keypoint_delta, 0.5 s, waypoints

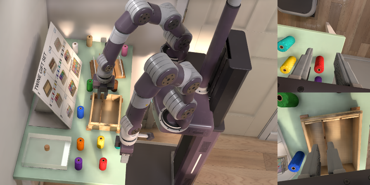R 11 1425 1114, -1 100 -1, 100 1 1, 18. L 120 1391 790, 0 100 0, -4 0 -100, 46. Base. Camera 1522, 10 77 62, 99 -13 0

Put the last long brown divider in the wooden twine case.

R487497691501500499501499508 L499500501501500499501500499
